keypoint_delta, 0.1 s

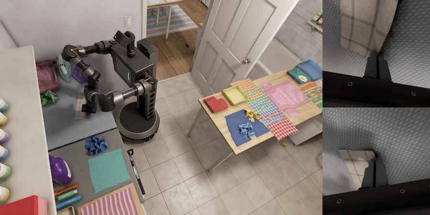R -528 1371 1011, -36 93 -5, 92 37 13, 2. L -501 1371 813, -36 93 -5, 92 36 13, 2. Base. Camera 2238, 8 83 56, 100 -9 0

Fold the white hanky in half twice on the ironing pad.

R509505500495499500503502502 L510505502501500500493497499 B500500500
